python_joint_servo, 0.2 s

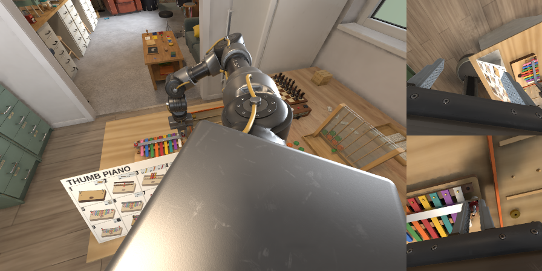R joints 77 71 -106 106 -64 -12 -6, 387 -493 864, 0 0 -100, -78 -62 0, 18. L joints 127 -11 -142 43 -84 66 129, 624 108 1279, 0 0 -100, 0 -100 0, 110. Torso joints 812. Head -66 52. Camera 81 -69 1501, 25 -56 -79, -91 -41 0
right.servo_j([1.344, 1.244, -1.850, 1.849, -1.111, -0.204, -0.102])
right.gripper.move(0.018)
left.servo_j([2.221, -0.187, -2.479, 0.754, -1.463, 1.156, 2.252])
left.gripper.move(0.110)
torso.move(0.812)
head.move(-1.153, 0.906)

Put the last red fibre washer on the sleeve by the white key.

right.servo_j([1.341, 1.246, -1.850, 1.846, -1.107, -0.203, -0.106])
right.gripper.move(0.000)
left.servo_j([2.221, -0.187, -2.477, 0.754, -1.464, 1.154, 2.252])
head.move(-1.151, 0.906)
